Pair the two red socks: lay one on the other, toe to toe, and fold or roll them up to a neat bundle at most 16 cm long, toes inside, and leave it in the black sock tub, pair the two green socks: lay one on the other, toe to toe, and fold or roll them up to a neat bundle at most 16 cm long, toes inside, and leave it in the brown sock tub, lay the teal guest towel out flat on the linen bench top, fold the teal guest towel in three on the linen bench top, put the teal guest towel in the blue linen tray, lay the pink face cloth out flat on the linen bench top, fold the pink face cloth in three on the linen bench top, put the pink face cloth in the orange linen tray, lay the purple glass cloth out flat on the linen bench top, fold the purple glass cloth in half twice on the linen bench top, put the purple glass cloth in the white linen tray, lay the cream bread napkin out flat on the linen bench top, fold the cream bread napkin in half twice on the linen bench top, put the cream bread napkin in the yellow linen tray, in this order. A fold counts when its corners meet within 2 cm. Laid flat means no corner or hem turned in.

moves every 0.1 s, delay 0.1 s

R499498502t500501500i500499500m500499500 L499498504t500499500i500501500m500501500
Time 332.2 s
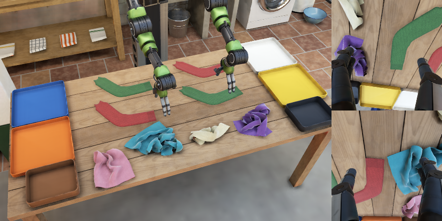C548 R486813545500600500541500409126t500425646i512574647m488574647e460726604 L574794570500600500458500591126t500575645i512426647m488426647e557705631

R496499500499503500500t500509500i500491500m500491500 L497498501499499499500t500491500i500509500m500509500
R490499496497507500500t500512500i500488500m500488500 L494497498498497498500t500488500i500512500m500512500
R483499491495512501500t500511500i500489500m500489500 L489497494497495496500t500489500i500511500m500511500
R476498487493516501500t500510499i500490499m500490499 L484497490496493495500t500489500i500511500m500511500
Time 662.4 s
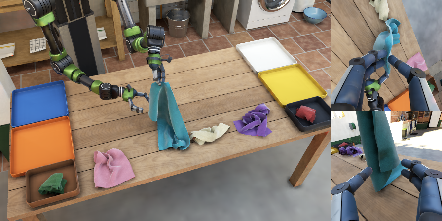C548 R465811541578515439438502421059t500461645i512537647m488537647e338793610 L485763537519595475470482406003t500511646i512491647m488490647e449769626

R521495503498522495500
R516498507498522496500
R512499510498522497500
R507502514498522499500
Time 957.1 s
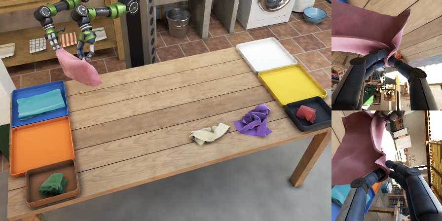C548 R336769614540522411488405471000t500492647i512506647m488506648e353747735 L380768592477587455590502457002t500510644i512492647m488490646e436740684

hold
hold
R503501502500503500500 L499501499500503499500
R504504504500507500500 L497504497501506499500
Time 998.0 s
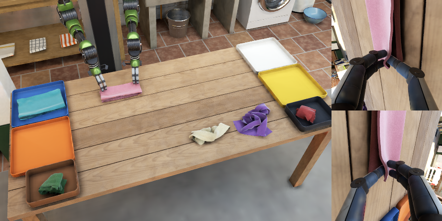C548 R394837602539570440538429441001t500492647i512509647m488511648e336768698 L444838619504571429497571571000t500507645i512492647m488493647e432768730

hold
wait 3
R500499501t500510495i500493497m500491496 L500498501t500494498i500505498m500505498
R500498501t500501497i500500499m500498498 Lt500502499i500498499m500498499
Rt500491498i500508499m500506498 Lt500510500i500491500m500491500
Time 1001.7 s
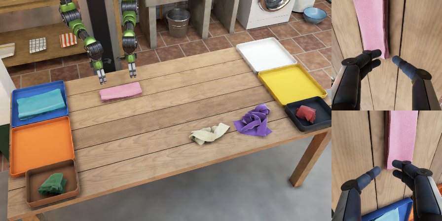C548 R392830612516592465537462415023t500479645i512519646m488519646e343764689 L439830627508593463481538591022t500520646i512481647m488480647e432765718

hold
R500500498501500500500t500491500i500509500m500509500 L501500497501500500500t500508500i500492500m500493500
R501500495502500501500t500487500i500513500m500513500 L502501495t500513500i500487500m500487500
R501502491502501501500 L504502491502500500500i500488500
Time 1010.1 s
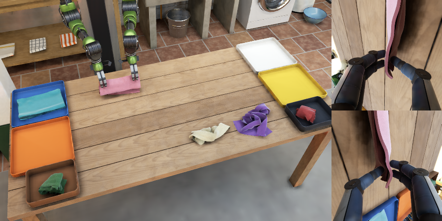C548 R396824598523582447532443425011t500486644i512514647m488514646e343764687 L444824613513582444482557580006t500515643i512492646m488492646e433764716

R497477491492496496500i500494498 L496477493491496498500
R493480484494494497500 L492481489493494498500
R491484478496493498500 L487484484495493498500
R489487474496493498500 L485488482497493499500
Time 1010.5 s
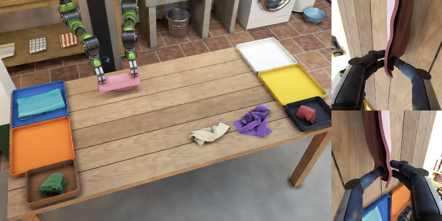C548 R396816595528576441532435431011t500486644i512514647m488514646e341765690 L443816611517576437481565574006t500515643i512492646m488492646e432765719

R487491473497494499500 L484491482497494499500
R486493473497495499500 L483493482498495499500
R486494474498496499500 L483494482498495499500m500503499
R486495474498496499500 L483495482498496500500
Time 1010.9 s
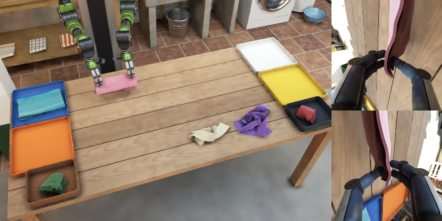C548 R392813586533573441535432436011t500486644i512514647m488514646e341764686 L439813605523574436477568570006t500515643i512492646m488492645e430763715

R486496473498496499500 L483496482498496500500
R486497472498496499500 L483497482498496500500
R486498473499496500500 L483497481
R487497473499497500500 L483498482498497500500
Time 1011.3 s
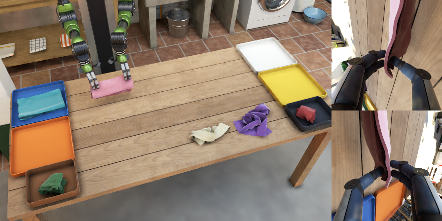C548 R388812578537572441537431439011t500486644i512514647m488514646e340762680 L433812598526572436474569567006t500515643i512492646m488492646e428761709

R487498475499497500500 L483498483498497500500
R488498477498497499500 L485498485
R490498481 L488498488499498500500
R492499486 L491498491
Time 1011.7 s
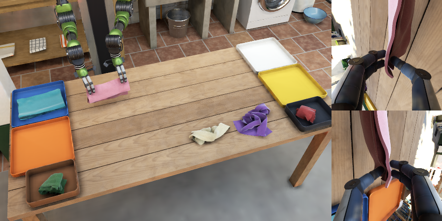C548 R384811569539571442539430441011t500486644i512514647m488514646e340758673 L428811592528571436471570565006t500515643i512492646m488492646e425758703

L494499495
hold
R499499500
hold
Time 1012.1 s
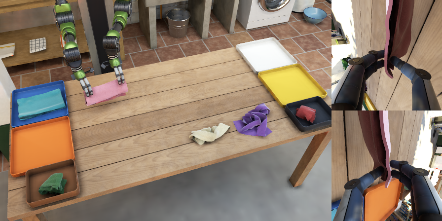C548 R382811565540570442540429442011t500486644i512514647m488514646e340757670 L426811590529571436471570565006t500515643i512492646m488492646e424756700

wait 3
R501498502 L501499502
L502499502500499499500
hold
hold
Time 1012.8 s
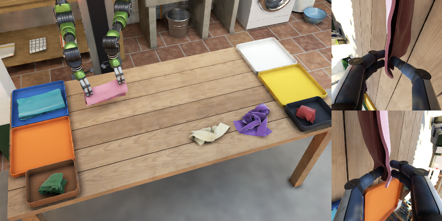C548 R382811565540570441540429442011t500486644i512514647m488514646e340757670 L426811590529571436471570565006t500515643i512492646m488492646e424756700

R500499501500499500500 L500499501
hold
hold
hold
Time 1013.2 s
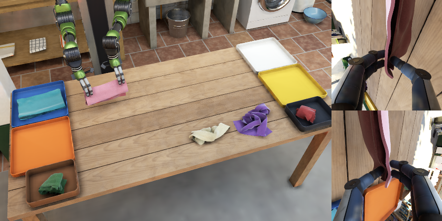C548 R382811565541570442540429442011t500486644i512514647m488514646e340757670 L426811590530571436471571565006t500515643i512492646m488492646e424756700

hold
hold
B504497499
B511491496
B519485492
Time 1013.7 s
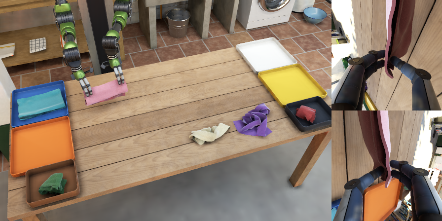C548 R381811564541570442540429442011t500486644i512514647m488514646e339757669 L425811589530571436471571564006t500515643i512492646m488492646e424756699

L498501497500500500500 B526479489
B533474487
B539469484
B543465482
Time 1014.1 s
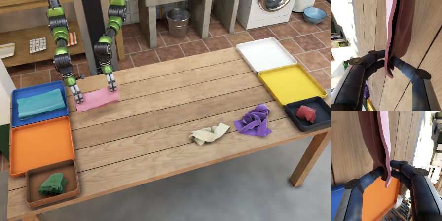C548 R369811548538571440538429441011t500486644i512514647m488514646e332756657 L414811571527571435473571565006t500515643i512492646m488492646e417755684

B546463481
B548461480
L500499502 B550459479
B550459479
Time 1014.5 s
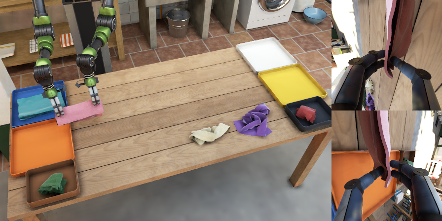C548 R347811524535570438534429438011t500486644i512514647m488514646e317757636 L393811544524571433477571567006t500515643i512492646m488492646e404756658

B549460480
B547462481
B544465482
B539469484
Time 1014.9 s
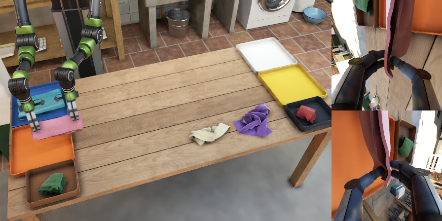C548 R322811500531571436530429436011t500486644i512514647m488514646e299757613 L369811518520571432481571568006t500515643i512492646m488492646e387756631

B533473486
B527478489
B520484492
B513490495
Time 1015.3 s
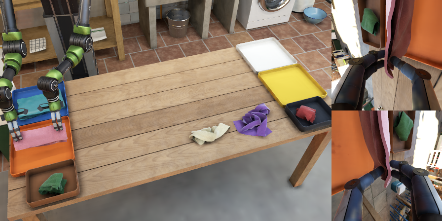C548 R306811486529571435528429435011t500486644i512514646m488514646e286757599 L354811502517571431484571569006t500515643i512492646m488492646e375756612

hold
hold
hold
hold
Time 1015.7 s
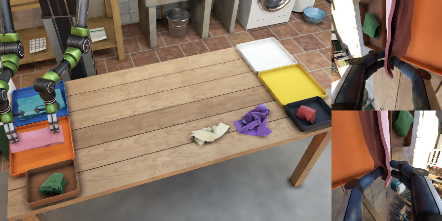C548 R304811484528570435527429435011t500486644i512514646m488514646e284757596 L352811499516571431484571569006t500515643i512492646m488492646e372756608

hold
hold
hold
hold
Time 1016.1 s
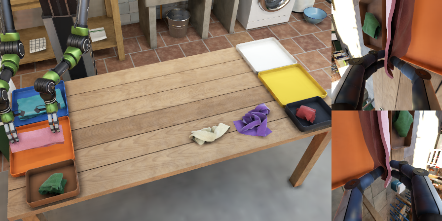C548 R304811484528571435527429435011t500486644i512514646m488514646e284757595 L351811499516571431484571569006t500515643i512492646m488492646e372756608

hold
hold
L501499502
hold
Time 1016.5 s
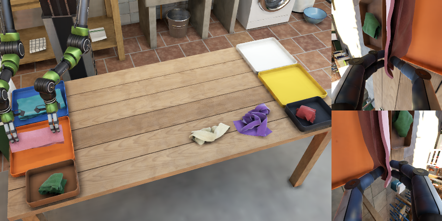C548 R304811484528570435527429435011t500486644i512514646m488514646e284757595 L352811499516571431484571569006t500515643i512492646m488492646e372756608

hold
R501501499 L501502499
R501504497 L501504497
R501509494 L501509494
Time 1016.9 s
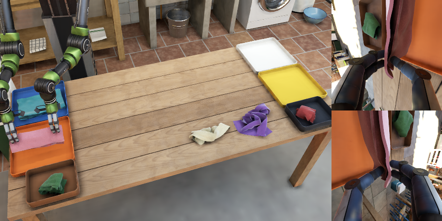C548 R304812484528570435527429435011t500486644i512514646m488514646e284757595 L352812499516571431484571569006t500515643i512492646m488492646e372756608

R500514492 L500513491
R500518491 L500517491
R500520493m500494498 L500518491
R500520495 L500520495
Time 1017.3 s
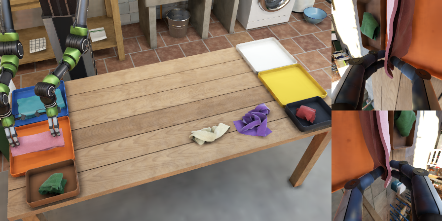C548 R304816481528570435527429435011t500486644i512514646m488514646e284755592 L352816496517571431484571569006t500515643i512492646m488492646e371754605

R500520497 L499520497
R499520501501500501500 L499521501501501501500
R499520503 L499521504
R499520507 L499520507501500501500
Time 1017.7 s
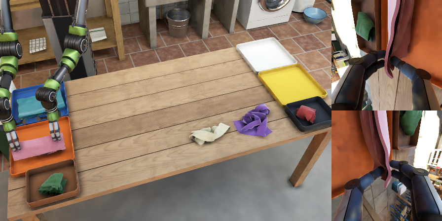C548 R304823480528571435528429435011t500486644i512514646m488514646e284753589 L351823495516571432484570569006t500516643i512492646m488492646e371751602

R498520509502500501500 L499520509502500501500
R497518513502500501500 L497518513
R496516515503500501500 L496516516503500501500
R495514518504500502500 L495514518504500501500
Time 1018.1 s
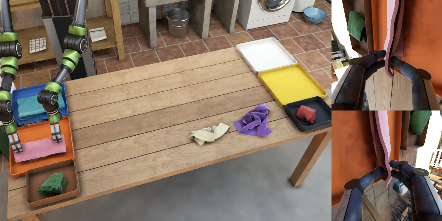C548 R303830482527572437528431433011t500486644i512514646m488514646e284752589 L350830497515573433484569571006t500516643i512492646m488492646e370751601

R495512519504500502500 L495512518504500501500
R495511520505500502500 L495511519506500501500
R495511519507500503500 L495511519507500501500
R495510519508500504500 L495510520509500502500
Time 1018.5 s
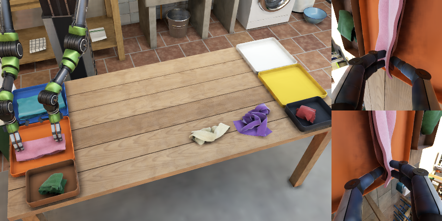C548 R301834488526576440530435430010t500486644i512514646m488514646e284754591 L348834503515576437483565574006t500516644i512492646m488492646e370752603

R495509519509500504500 L495510520510500502500
R495507518509500504500 L496508518510500502500
R496506517509500504500 L496506516510500502500t500496499i500504499
R497504514508500503500 L497504513508500502500
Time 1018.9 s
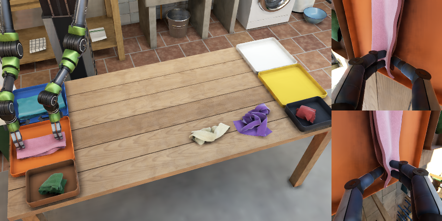C548 R299838494522582448533443424010t500486644i512514646m488514646e284754592 L347838509513583445482556581006t500516644i512493646m488492645e369751603

R498503511507500503500 L498502510507500502500
L499501507m500503499
Li500504499
hold
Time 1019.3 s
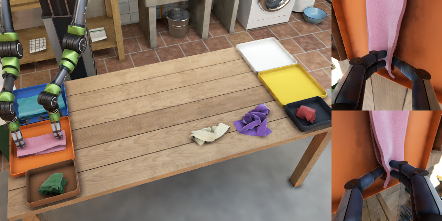C548 R298839497520586454534450421010t500486644i512514646m488513646e284753590 L346839512511586451481550584006t500516644i512493646m488493645e369750601

hold
Lm500503499
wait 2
R500498501e500503499 Le500503499
Re500509501 L501498501e501509502
Re499516503 Le502517504
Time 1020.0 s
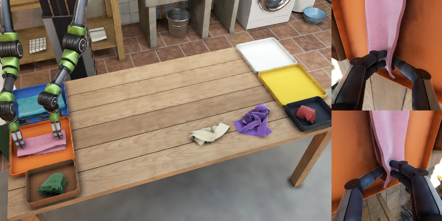C548 R298839497520587454534450420010t500486644i512514646m488513646e284753590 L346839512511587452481550585006t500516644i512493646m488493645e369750601

Re499521504 Le502523505
Re499525505 Le502526506
Re499527504 Le502528506
Re500527504 Le502528505
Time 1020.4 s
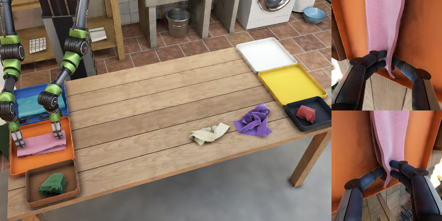C548 R298839497520587454534450420010t500486644i512514646m488513646e284760592 L346839512511587452481550585006t500516644i512493646m488493645e370757603

Re500526503 L500499501e501527504
Re500523502 L500499501e501523502
R501500502e500518500 Le501519501
L501500502
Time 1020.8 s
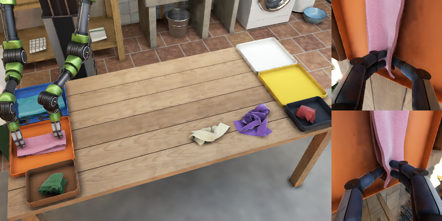C548 R298839497520587454534450420010t500486645i512514646m488513646e284769594 L346839512511587451481550585006t500516644i512493646m488493645e371767605

hold
hold
hold
R501499498499500499500 L501500498498500500500
R502499495497500498500 L502499495497500499500
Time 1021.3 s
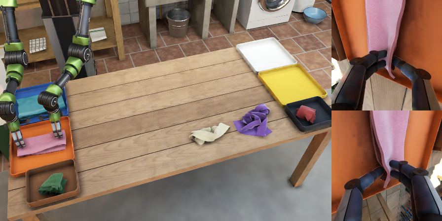C548 R298839497520587454534450420010t500486645i512514646m488513646e284772595 L346839512511587452481550585006t500516644i512493646m488493645e371770606

R503499491495501498500 L503499492495500499500
R504499489493501497500 L504499489493500498500
R504499487492500497500 L505500487492500498500i500504498
R504499487492500497500 L506500487491500498500t500495499
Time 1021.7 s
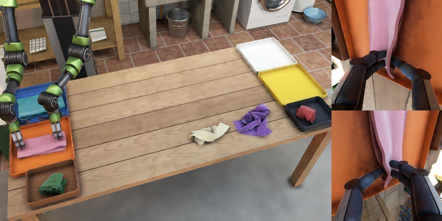C548 R299839494521584450533446422010t500486644i512514646m488513646e284772594 L346839510512584448481554582006t500516644i512493646m488493645e371770606

R504499487492500497500 L506499486491500498500
R505499486491500497500 L506499486491500498500
R505499486492500497500 L505499486492500499500i500505498
R505499486493500497500 L505499486493500499500
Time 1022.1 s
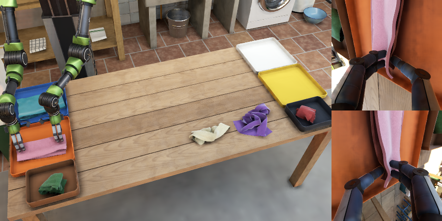C548 R300839490524579443531438428010t500486644i512514646m488513646e284772594 L348839505514579440482562577006t500516644i512493646m488493646e371770606

R505499486494500497500 L505499486493500499500t500495498
R505500486494500498500 L505499486494501499500m500504499
R505500486494500498500 L505499486494501499500
R505499486494500498500 L505499487494500499500
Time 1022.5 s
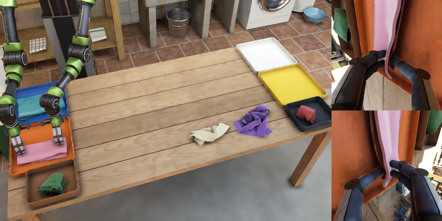C548 R302839485527574438529432432010t500487644i512514647m488513646e284771592 L350839500515574434483567572006t500515644i512493646m488492646e371769605

R505499487495500498500 L505500488494500499500
R505499489495500498500 L505499488494500499500
R504499491496500498500 L504499490
R503499493497500499500 L503499493497500499500
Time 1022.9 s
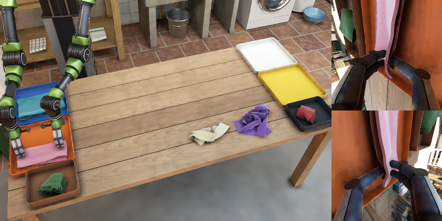C548 R304839480528569434527428436010t500487644i512514647m488513646e284769590 L351839495516569430484572567005t500515644i512493646m488492646e371768603

R502499496498500499500 L502499496
hold
L501499500
hold
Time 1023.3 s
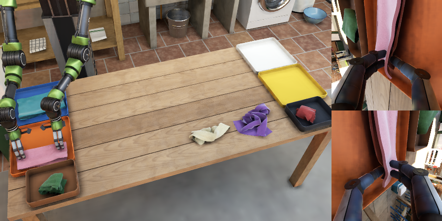C548 R304839478529567432526426438010t500487644i512514647m488513646e284768589 L352839493517567428485574566005t500515644i512493646m488492646e371767602

R500499501
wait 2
R501498500 L501499499
R501498498 L501498497
R502498496 L502497495
R503498494 L503497493
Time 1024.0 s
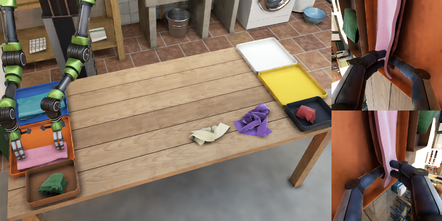C548 R304839477529567432526426438010t500487644i512514647m488513646e284768589 L352839492517567428485574566005t500515644i512493646m488492646e371766601

R503498494 L504497492
R503498493 L504497491
R503498493 L504497491
R503498493 L504496492
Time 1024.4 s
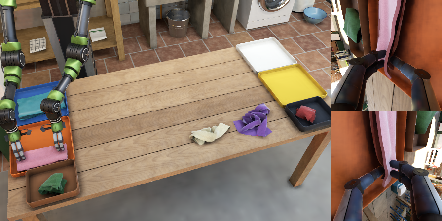C548 R305839475529567432526426438010t500487644i512514647m488513646e285766586 L353838489517567428485574566005t500515644i512493646m488492646e370764598

R503498495 L503497493
R502498497 L503497495
hold
hold
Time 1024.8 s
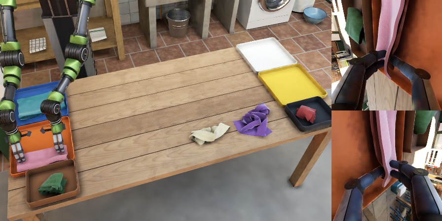C548 R306839473529567432526426438010t500487644i512514647m488513646e285763583 L354838486517567428485574566005t500515644i512493646m488492646e370762595

hold
hold
R500496501502500501500t500503499i500496499m500497499 L500499502502500501500t500497499i500503498m500502498
R500494502505500502500t500496500i500503499m500504499 L500499502505500501500t500504501i500494500m500493500
R500494502t500487501i500511500m500511500 L500499502t500511501i500484500m500484500
